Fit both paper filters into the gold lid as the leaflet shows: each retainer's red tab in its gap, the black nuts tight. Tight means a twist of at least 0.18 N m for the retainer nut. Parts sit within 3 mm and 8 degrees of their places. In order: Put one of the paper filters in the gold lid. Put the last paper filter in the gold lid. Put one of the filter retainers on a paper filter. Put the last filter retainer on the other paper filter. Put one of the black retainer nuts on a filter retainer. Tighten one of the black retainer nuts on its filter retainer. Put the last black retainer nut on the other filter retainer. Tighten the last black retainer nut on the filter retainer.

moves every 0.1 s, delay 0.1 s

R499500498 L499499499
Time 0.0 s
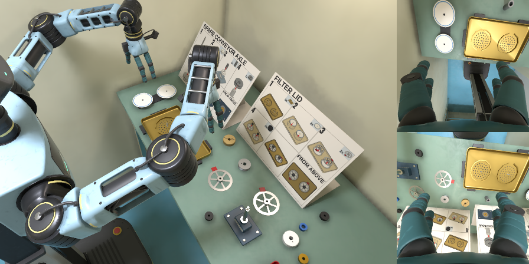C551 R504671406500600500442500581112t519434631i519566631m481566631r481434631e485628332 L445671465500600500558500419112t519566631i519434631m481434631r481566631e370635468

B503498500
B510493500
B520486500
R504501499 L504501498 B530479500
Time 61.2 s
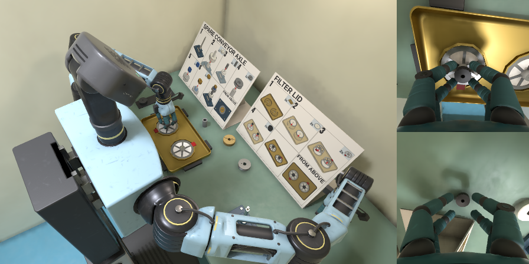C551 R610732347500600501425500433031t519477631i519523631m481523631r481477631e555657297 L465733450500600500566500425020t518518631i519482631m481482631r481518631e395652466

L499500500500423500500
L499499500500423500500
L500500499500423500500
L500500499500423500500e503497502
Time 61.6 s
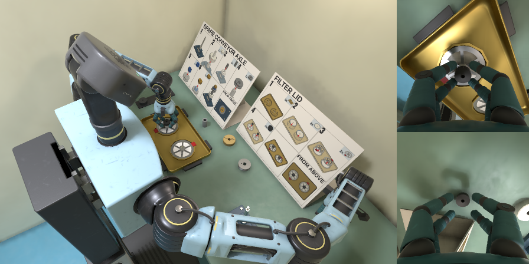C551 R610732347500600501425500433031t519477631i519523631m481523631r481477631e555657297 L465733450500600500600500504020t518518631i519482631m481482631r481518631e394653466

L499500499500422500500
L499499500500422500500
L499499500500422500500
L499499499500423500500
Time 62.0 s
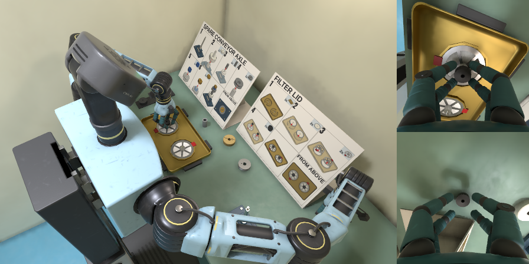C551 R610732347500600501425500433031t519477631i519523631m481523631r481477631e555657297 L465733450500600500559500580020t518518631i519482631m481482631r481518631e394652466

L499500499500423500500
L499500499500423500500
L499500500500423500500
L500500500499423500500
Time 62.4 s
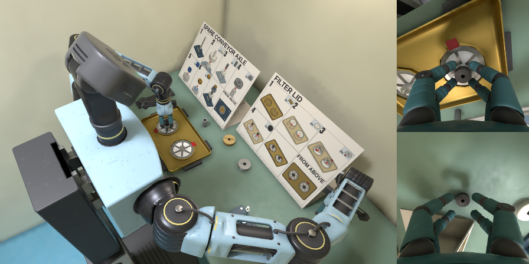C551 R610732347500600501425500433031t519477631i519523631m481523631r481477631e555657297 L465733450500600500475500597020t518518631i519482631m481482631r481518631e394653466

L500499500499436500500
L499500499500459500500
L499499499
hold
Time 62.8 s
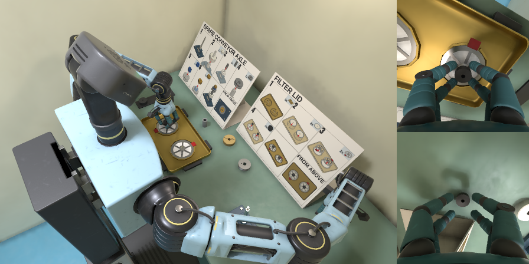C551 R610732347500600501425500433031t519477631i519523631m481523631r481477631e555657297 L465733450500600500420500560020t518518631i519482631m481482631r481518631e394654466

hold
hold
Lt500494500i500505500m500505500r500495500
L498500499499500500500
Lt500494500i500505500m500505500r500495500
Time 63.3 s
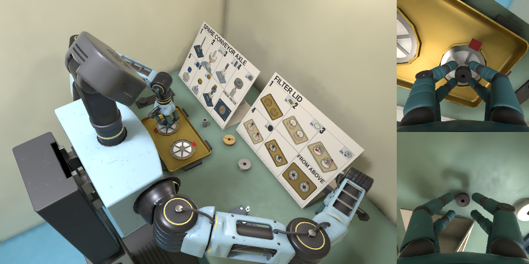C551 R610732347500600501425500433031t519477631i519523631m481523631r481477631e555657297 L465733450500600500419500559016t518516631i519484631m481484631r481516631e394654466

Lt500494500i500505500m500505500r500495500
Lt500494500i500505500m500505500r500495500
Lt500494500i500505500m500500499r500499500
Lt500494500i500506500m500499500
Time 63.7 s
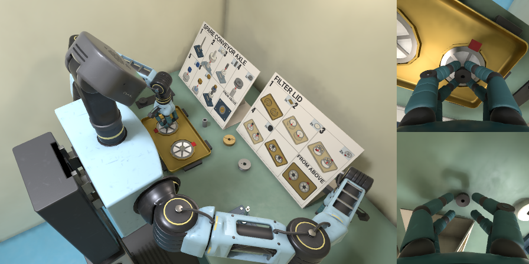C551 R610732347500600501425500433031t519477631i519523631m481523631r481477631e555657297 L465733450500600499419500558004t518509632i519489631m481487632r481513632e394654466

L500500500500505500500i500506499
L500500500500525500500t500496498i500505498m500506498r500494498
L500500500500549500500t500494496i500509495m500512496r500488496
L500500499500567500500t500492495i500512493m500514494r500485494e503498502
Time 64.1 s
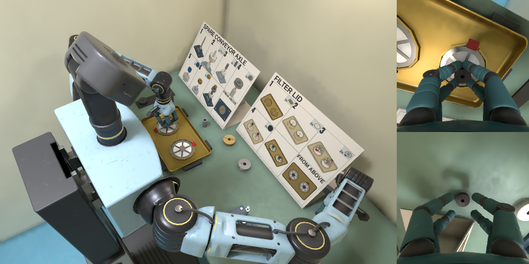C551 R610732347500600501425500433031t519477631i519523631m481523631r481477631e555657297 L465733450500600499428500569000t519506632i519492632m481488631r481512631e394654466

L499500499500575500500t500492495i500513493m500514494r500485493
L499499499500577499500t499491496i500514493m500515494r500485493
L499499499500577499500t499491496i500514493m500515494r500485493
L499499499500577500500
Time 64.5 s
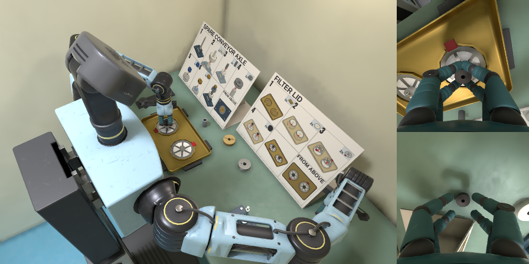C551 R610732347500600500425500433031t519477631i519523631m481523631r481477631e555657297 L465733450500600499504501600000t519503630i519494630m481492630r481508630e394653466

L499499499501577500500
L499499499500578500500i500514493m500513493
L499499499500578500500e502496502
L499499499500577500500
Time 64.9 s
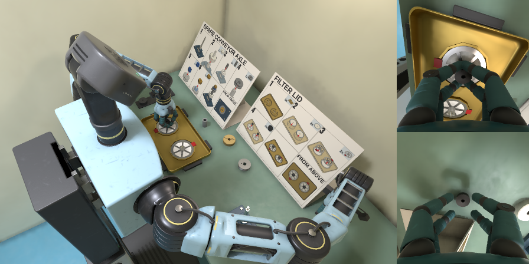C551 R610732347500600501425500433031t519477631i519523631m481523631r481477631e555657297 L465733450499600500580501560000t520503630i519494630m481493630r481508630e394653466

L500499499500577499500
L500499499500577499500
L499499499500578500500
L499499499501578500500
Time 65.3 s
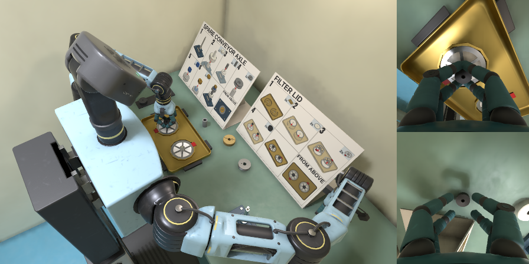C551 R610732347500600501425500433031t519477631i519523631m481523631r481477631e555657297 L465733450500600500597500475000t520503630i519494630m481493630r481508630e395653466

L499499499500577500500
L499499499500577500500
L499499499500577500500
L499499499500578499500
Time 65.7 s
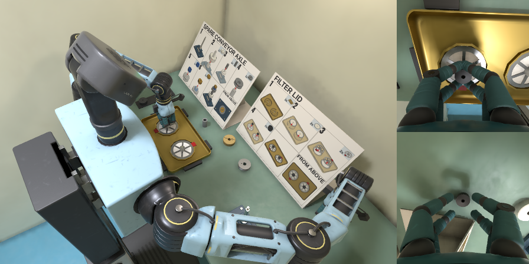C551 R610732347500600501425500433031t519477631i519523631m481523631r481477631e555657297 L465733450500600501542501409000t520503630i519494630m481493630r481508630e395653466

L499499499500578500500e501498501
L499499499500577500500
L499499499500577500500
L498499499500577500500
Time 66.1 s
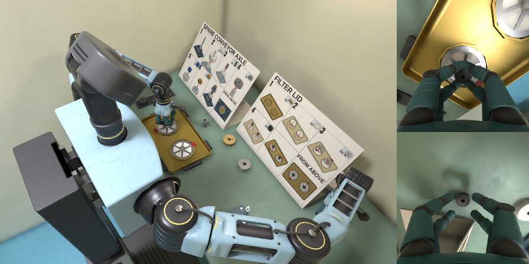C551 R610732347500600501425500433031t519477631i519523631m481523631r481477631e555657297 L465733450500600501455501410000t520503630i519494630m481493630r481508630e395652466

L498499499500578500500
L498499499500578500500
L498499500500573500500e503498501
L498499500500552500500
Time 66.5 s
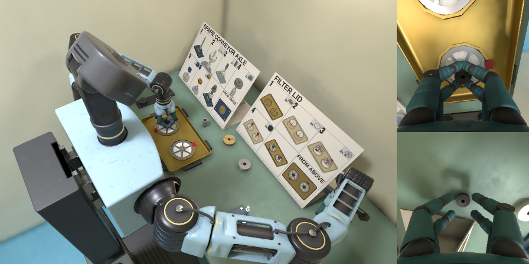C551 R610732347500600501425500433031t519477631i519523631m481523631r481477631e555657297 L465733450501600500402501479000t520503630i519494630m481492630r481508630e394652466

L499499500500529500500
hold
hold
Lt499494497i500512494m500511495r500488495
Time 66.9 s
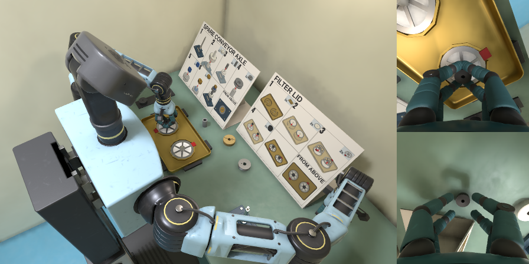C551 R610732347500600501425500433031t519477631i519523631m481523631r481477631e555657297 L465733450501600500401501514000t520502630i519494630m481492630r481508630e395652466

Lt499495498i500510496m500509496r500491496
Lt499497499i500508497m500507497r500492497
L499499499500499501500t499504500i500500499m500500499r500499499
Lt499512500i500492500m500493500r500507500
Lt499514501i500489501m500491501r500510501
L498499500500487500500t499514501i500488501m500491501r500510501
L498499500501464500500t499509501i500490501m500493501r500509501
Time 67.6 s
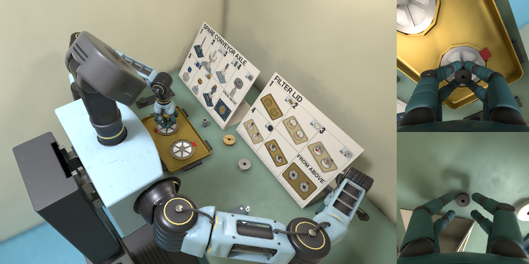C551 R610732347500600501425500433031t519477631i519523631m481523631r481477631e555657297 L465733450500600500401500513007t519512630i519489630m481487630r481512630e395652466

L499500500501441500500t500503500i500496500m500497500r500503500
L499500499500428500500t500499500i500500499
L500500499500424500500i500502500m500501500r500499500
L499499499500423500500r500499500
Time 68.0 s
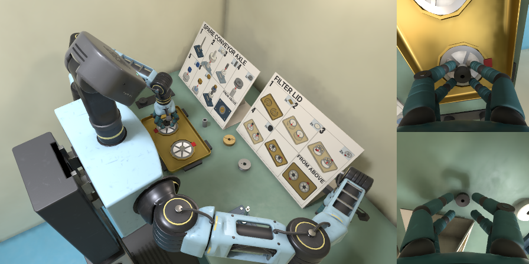C551 R610732347500600501425500433031t519477631i519523631m481523631r481477631e555657297 L465733450500600500408500461023t518520631i519481631m481481631r481519631e395652466

L499499500500423500500r500499500e501498501
L499499500500423500500
L499499500500423500500
L499499499500422500500
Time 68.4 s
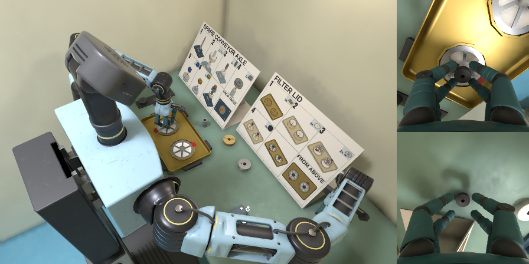C551 R610732347500600501425500433031t519477631i519523631m481523631r481477631e555657297 L465733450500600499472499404020t518518631i519482631m481482631r481518631e395652466

L499499499501422500500
L499500499501422500500
L499500499501423500500
L499500499500423500500
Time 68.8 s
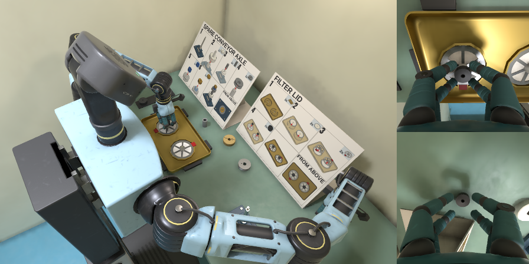C551 R610732347500600501425500433031t519477631i519523631m481523631r481477631e555657297 L465733450500600500558500418020t518518631i519482631m481482631r481518631e394653466

L499499499500423500500
L499499500500423500500e502499501
L500500500500423500500
L500500500500423500500
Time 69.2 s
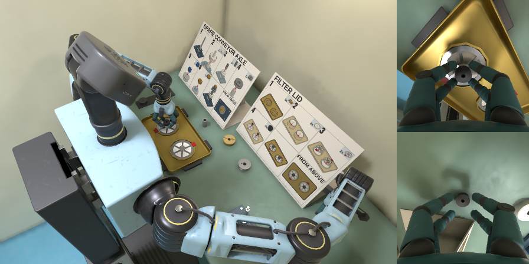C551 R610732347500600501425500433031t519477631i519523631m481523631r481477631e555657297 L465733450500600500600500493020t518518631i519482631m481482631r481518631e394653466

L500500499500422500500
L499499499500422500500
L499499499500422500500
L499499499500423500500
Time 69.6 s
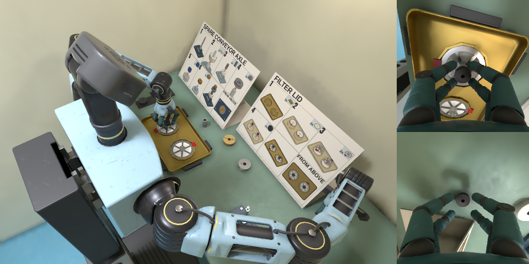C551 R610732347500600501425500433031t519477631i519523631m481523631r481477631e555657297 L465733450500600500568500574020t518518631i519482631m481482631r481518631e394653466

L499500499500423500500
L499500499500423500500e503500501
L499500500500423500500
L500499500500423500500
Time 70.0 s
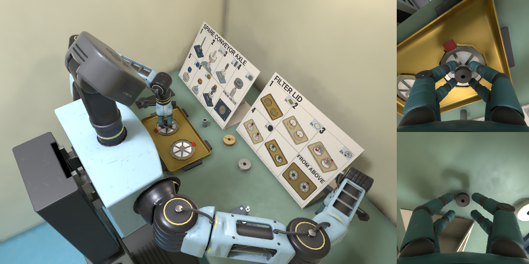C551 R610732347500600501425500433031t519477631i519523631m481523631r481477631e555657297 L465733450500600500485500599020t518518631i519482631m481482631r481518631e394654466

L499500500500436500500
L499500499500459500500
L499500499
hold
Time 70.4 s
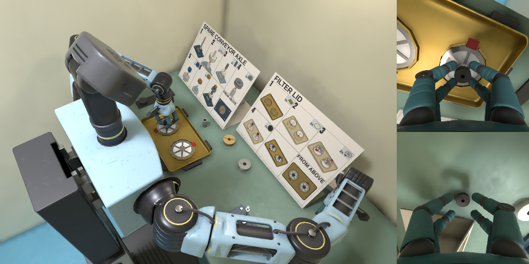C551 R610732347500600501425500433031t519477631i519523631m481523631r481477631e555657297 L465733450500600500422499562020t518518631i519482631m481482631r481518631e394654466

hold
hold
Lt500495500i500506500m500505500r500495500
L499499500499500499500
Lt500495500i500506500m500505500r500495500
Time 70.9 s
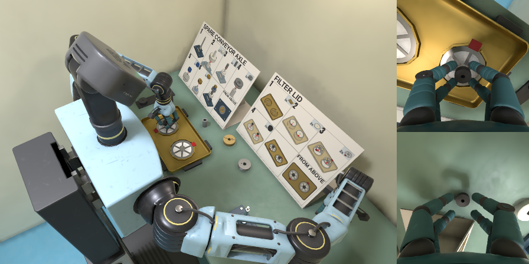C551 R610732347500600501425500433031t519477631i519523631m481523631r481477631e555657297 L465733450500600500419500558018t518517631i519483631m481483631r481518631e394654466

Lt500495500i500506500m500505500r500495500
Lt500495500i500506500m500505500r500495500
Lt500495500i500501500m500505500r500495500
Lt500495500i500500499m500506500r500500499
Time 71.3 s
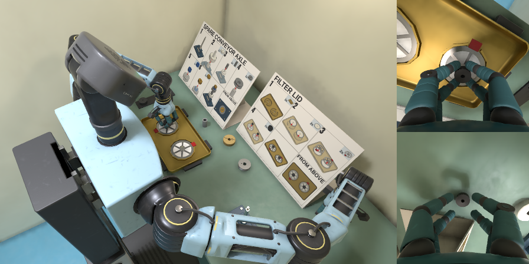C551 R610732347500600501425500433031t519477631i519523631m481523631r481477631e555657297 L465733450500600499419501558006t518511631i519489632m481488631r481512632e394653466

L499500499500505500500t500494500m500507499r500500499
L499500499500525500500t500498499i500504498m500504498r500496498
L499500499500549500500t500495497i500511496m500509495r500490496
L499500499500567500500t500491495i500517493m500515492r500483493
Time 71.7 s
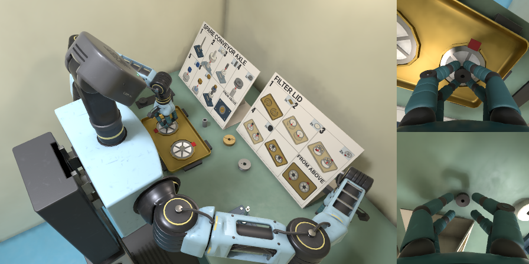C551 R610732347500600501425500433031t519477631i519523631m481523631r481477631e555657297 L465733450500600499423501564003t519508632i519488631m481490632r481512631e394653466

L499500499501575500500t500489495i500519492m500518491r500481492e504498502
L499500499501577500500r500484493
L499499499501578500500
L499499500500577500500m500515493
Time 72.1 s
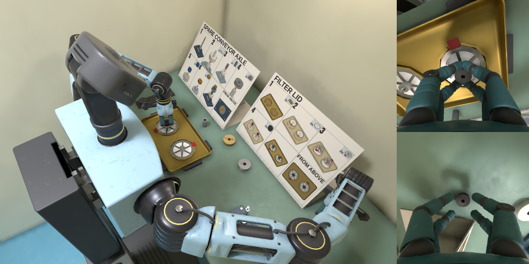C551 R610732347500600501425500433031t519477631i519523631m481523631r481477631e555657297 L465733450500600500493500600000t520504630i519494630m481494630r481507630e394653466

L499499500500577500500
L499499500500577500500
L499499500500578500500
L499499500500578500500
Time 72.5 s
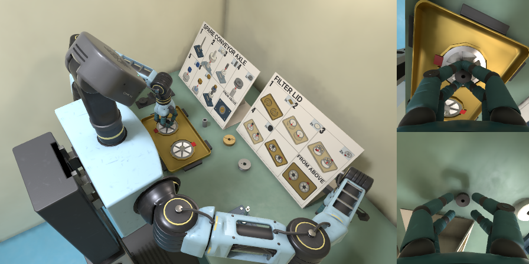C551 R610732347500600501425500433031t519477631i519523631m481523631r481477631e555657297 L465733450499600500573501569000t520504630i519494630m481494630r481507630e394653466

L499499500500578500500e502498501
L499499499500577499500
L500499499500577499500
L500500499500577499500
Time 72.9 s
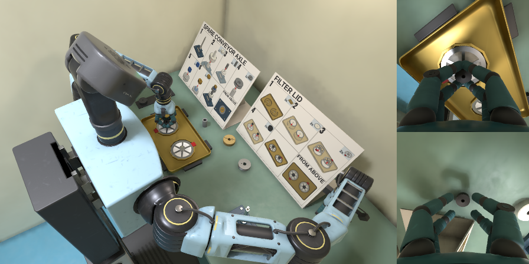C551 R610732347500600501425500433031t519477631i519523631m481523631r481477631e555657297 L465733450499600500599501486000t520504630i519494630m481494630r481508630e395653466

L499500499500578500500
L499499499500578500500
L499499499500578500500e502498501
L499499499500577500500
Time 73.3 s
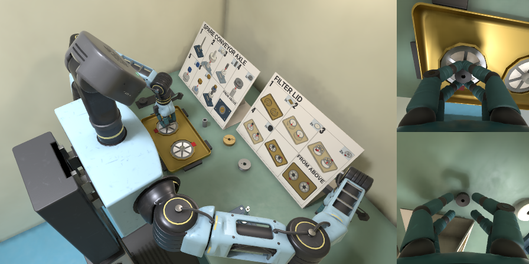C551 R610732347500600501425500433031t519477631i519523631m481523631r481477631e555657297 L465733450500600500551500414000t520504630i519494630m481494630r481508630e395653466

L499499499500577500500
L499500499500577500500
L499500499500578500500
L499500499500578500500
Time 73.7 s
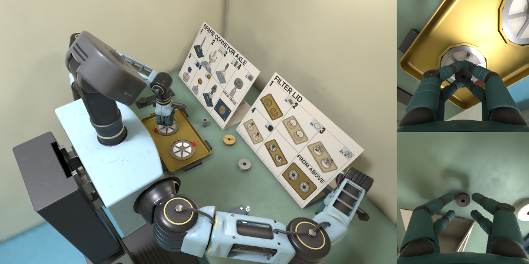C551 R610732347500600501425500433031t519477631i519523631m481523631r481477631e555657297 L465733450500600500466500406000t520504630i519494630m481494630r481508630e395652466

L498499499500578500500e502498501
L498499499500577500500
L498500499500573500500
L498500499500552500500
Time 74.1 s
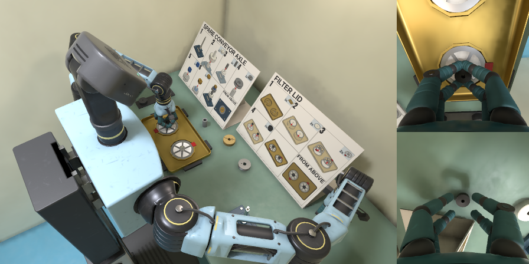C551 R610732347500600501425500433031t519477631i519523631m481523631r481477631e555657297 L465733450500600500405500468000t520503630i519494630m481494631r481507630e395652466

L498500499500529500500
hold
hold
hold
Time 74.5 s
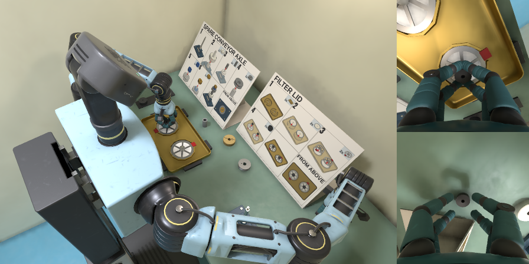C551 R610732347500600501425500433031t519477631i519523631m481523631r481477631e555657297 L465733450501600500401501514000t520503629i519494630m481494631r481507630e395652466

hold
Lt499495497i500513493m500513493r500487494
L499499500499499501500t499503499i500503497m500503497r500496497
Lt499511501i500492500m500492500r500507500
L499499499500496501500t499514502i500488501m500489501r500511501
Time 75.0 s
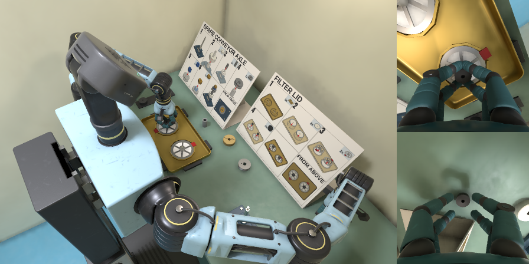C551 R610732347500600501425500433031t519477631i519523631m481523631r481477631e555657297 L465733450500600500401500514000t520505629i519493630m481493630r481508630e395652466

L498499499500477500500t499514502i500488501m500488501r500511501
L499499499500454500500i500489501m500489501r500510501
L499500500500437500500t500502500i500495500m500494500r500504500
L500500500500430500500t500499500i500499500m500499500r500501500
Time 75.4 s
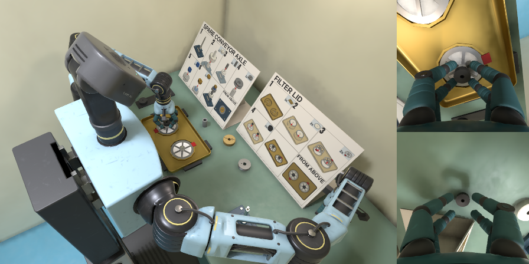C551 R610732347500600501425500433031t519477631i519523631m481523631r481477631e555657297 L465733450500600499401500484023t519520631i519481631m481481631r481519631e395652466

L499500500500428500500i500502500m500502500r500499500e501498501
L499499500500427500500
L499499500500427500500r500499500
L499499499500428500500
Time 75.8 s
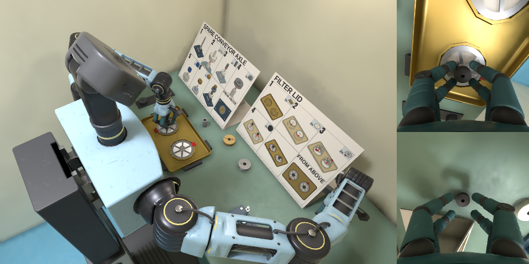C551 R610732347500600501425500433031t519477631i519523631m481523631r481477631e555657297 L465733450500600499445499416021t519518631i519482631m481481631r481519631e395652466

L499499499500428500500
L499499499501428500500
L499499499501427500500
L499500499500427500500
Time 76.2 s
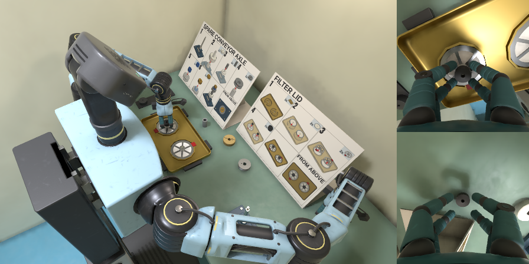C551 R610732347500600501425500433031t519477631i519523631m481523631r481477631e555657297 L465733450500600500525500403020t519518631i519482631m481482631r481518631e394652466

L500500499500427500500
L500500500500428500500
L500499500500428500500e503500501
L499499500500428500500
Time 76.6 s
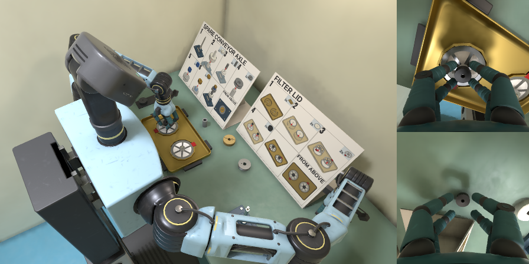C551 R610732347500600501425500433031t519477631i519523631m481523631r481477631e555657297 L465733450500600500589500454020t519518631i519482631m481482631r481518631e394653466

L499499499500427500500
L499500499500427500500
L499500499500428500500
L499500499500428500500
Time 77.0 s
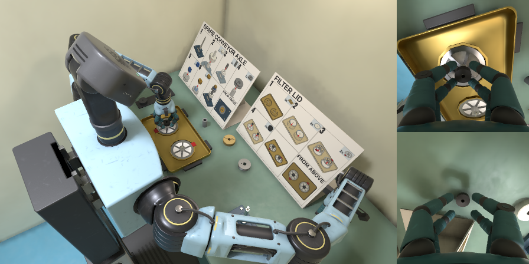C551 R610732347500600501425500433031t519477631i519523631m481523631r481477631e555657297 L465733450500600500594500535020t519518631i519482631m481482631r481518631e394653466

L499500499500428500500e503500501
L499500499500427500500
L500499500500427500500
L499499500500431500500
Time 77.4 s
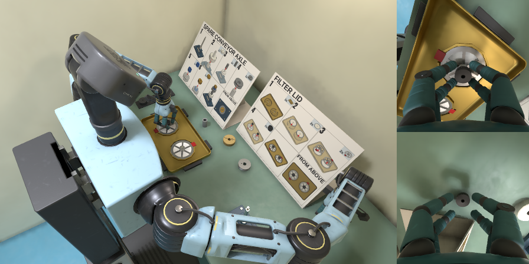C551 R610732347500600501425500433031t519477631i519523631m481523631r481477631e555657297 L465733450500600501537499593020t519518631i519482631m481482631r481518631e394653466

L499499500500451500500
L499500499500473500500
hold
hold
